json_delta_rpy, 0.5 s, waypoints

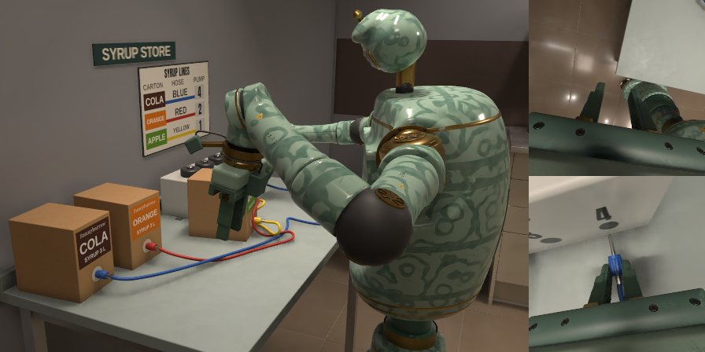R 476 -665 913, 42 -10 -90, -26 -97 -1, 16. L 366 338 1133, 19 -6 -98, -26 -97 1, 35. Base. Camera 174 1131 1460, 16 -95 -28, -99 -17 1

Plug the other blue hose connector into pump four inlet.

{"right": {"position": {"x": 12.5, "y": -3.8, "z": -0.7}, "rotation": {"roll": -0.2, "pitch": 0.3, "yaw": 0.0}, "grip": 0.00}, "left": {"position": {"x": 0.0, "y": 0.7, "z": -0.1}, "rotation": {"roll": 0.2, "pitch": -0.2, "yaw": 0.0}}, "base": {"forward": -0.3, "left": -0.3, "turn_left": 0.0}}
